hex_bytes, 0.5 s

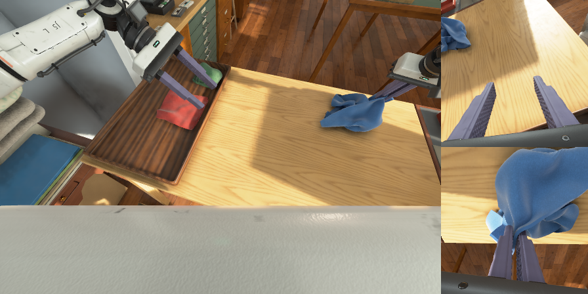R 552 408 436, 19 91 36, -88 -1 48, 7. L -41 318 347, 73 63 -26, -47 18 -87, 60. Base. Head 0 60. Camera 505, 0 87 50, 100 0 0

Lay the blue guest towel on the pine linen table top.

80581E660800800800F75800800800800800800874800800800800800
